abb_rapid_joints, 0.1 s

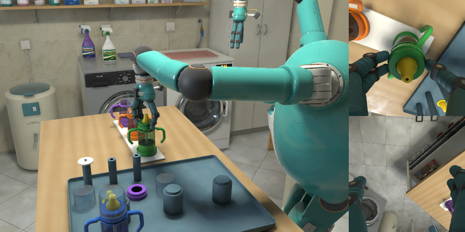R joints 0 136 38 107 138 -92 -51, 336 -284 338, 0 0 -100, 0 100 0, 126, tips 0 -75 146, 12 74 147, -12 74 147. L joints 94 57 -69 80 -87 93 -165, 553 219 125, 0 0 -100, -88 48 1, 53, tips 0 36 145, 12 -34 146, -12 -34 146. Torso joints 468. Base. Camera 87 1192 580, 32 -87 -37, -94 -35 0
T_ROB_R: MoveAbsJ [0.1,135.8,38.2,106.9,138.2,-92.3,-51.1], vmax, fine, tool0;
T_ROB_R: g_MoveTo 126.1;
T_ROB_R: Set_thumb [0.0,-74.9,145.6];
T_ROB_R: Set_index [11.5,73.6,146.7];
T_ROB_R: Set_middle [-11.5,73.6,146.7];
T_ROB_L: MoveAbsJ [93.7,56.6,-69.2,80.1,-86.6,93.2,-165.0], vmax, fine, tool0;
T_ROB_L: g_MoveTo 52.9;
T_ROB_L: Set_thumb [0.0,36.0,145.3];
T_ROB_L: Set_index [11.5,-34.4,146.1];
T_ROB_L: Set_middle [-11.5,-33.6,146.2];
Set_torso [467.7];
Set_base [0.0,0.0,0.0];

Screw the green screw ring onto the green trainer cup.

T_ROB_R: MoveAbsJ [0.2,135.7,38.2,107.0,138.2,-92.3,-51.0], vmax, fine, tool0;
T_ROB_L: MoveAbsJ [93.9,56.5,-69.2,79.9,-86.4,93.5,-164.4], vmax, fine, tool0;
T_ROB_L: g_MoveTo 54.6;
T_ROB_L: Set_thumb [0.0,37.7,145.4];
T_ROB_L: Set_index [11.5,-35.9,146.1];
T_ROB_L: Set_middle [-11.5,-35.1,146.2];
Set_base [0.1,-0.2,0.0];
